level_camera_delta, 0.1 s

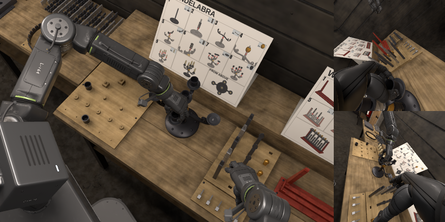R 189 866 218, 0 100 0, -18 0 98, 81, tips 13 -10 103, 18 89 104, 3 89 105, -11 90 102, -24 88 86. L 37 987 494, -2 100 2, -91 -2 42, 22, tips 15 -21 104, 20 -55 105, 5 -56 105, -8 -34 48, -18 -34 43. Base. Camera 1190, 1 89 46, 100 -1 0

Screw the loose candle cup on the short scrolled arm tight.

R500500501500500500500 L501501502498562500485t497482494i498509498m500508497r499499499l500500500 B500500500
